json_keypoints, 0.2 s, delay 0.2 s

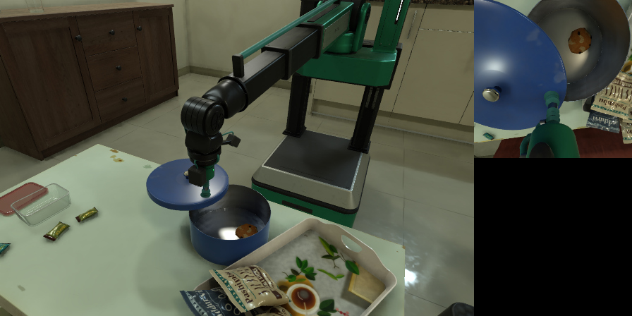R 855 -96 133, 0 0 -100, 0 100 0, 0. Camera 1283 194 548, -76 -38 -52, -46 89 2
{"arm": {"points": [854.6, -95.6, 252.7, 855.0, -105.6, 132.7, 855.0, -85.6, 132.7]}}

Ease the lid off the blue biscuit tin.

{"arm": {"points": [854.2, -150.1, 253.3, 854.4, -160.4, 133.3, 854.4, -140.4, 133.3]}}
